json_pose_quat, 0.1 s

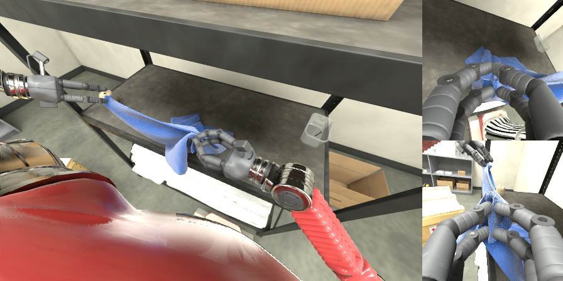R 279 150 1106, 14 98 -12, 98 -12 15, 0, tips 18 -6 148, 18 9 145, -18 6 143, -18 -9 147. L 297 515 1137, 72 -49 -49, -26 -85 46, 0, tips 18 3 146, 18 -6 147, -18 -4 147, -18 12 145. Head 25 54. Camera 85 30 1435, 53 24 -81, 42 -91 0
{"right": {"position": [0.279, 0.150, 1.106], "rotation": [0.396, -0.524, -0.533, -0.534], "gripper": 0.000, "thumb": [0.018, -0.006, 0.148], "index": [0.018, 0.009, 0.145], "middle": [-0.018, 0.006, 0.143], "ring": [-0.018, -0.009, 0.147]}, "left": {"position": [0.297, 0.515, 1.137], "rotation": [0.274, 0.864, -0.016, 0.421], "gripper": 0.000, "thumb": [0.018, 0.003, 0.146], "index": [0.018, -0.006, 0.147], "middle": [-0.018, -0.004, 0.147], "ring": [-0.018, 0.012, 0.145]}, "head": [0.430, 0.949]}

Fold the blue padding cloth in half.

{"right": {"position": [0.273, 0.148, 1.134], "rotation": [0.444, -0.497, -0.502, -0.551], "thumb": [0.018, 0.028, 0.124], "index": [0.018, -0.033, 0.116], "middle": [-0.018, -0.029, 0.119], "ring": [-0.018, 0.034, 0.114]}, "left": {"position": [0.289, 0.514, 1.156], "rotation": [0.288, 0.857, -0.011, 0.427], "thumb": [0.018, -0.027, 0.125], "index": [0.018, 0.038, 0.112], "middle": [-0.018, 0.038, 0.112], "ring": [-0.018, -0.029, 0.117]}}
